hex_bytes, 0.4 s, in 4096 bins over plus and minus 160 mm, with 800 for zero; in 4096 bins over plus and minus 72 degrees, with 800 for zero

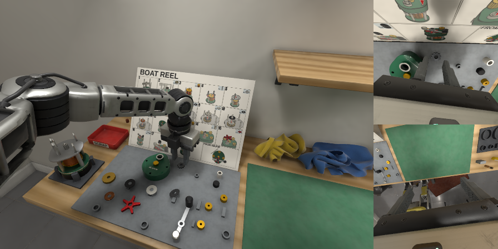R 396 118 159, 0 100 0, 97 0 -23, 110. L -21 442 426, 0 100 0, 87 0 -50, 33. Base. Head 13 36. Camera 481, 0 58 81, 100 0 0

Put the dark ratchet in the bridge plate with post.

8008008008008008000007FF80782E800800800B38800800800800800
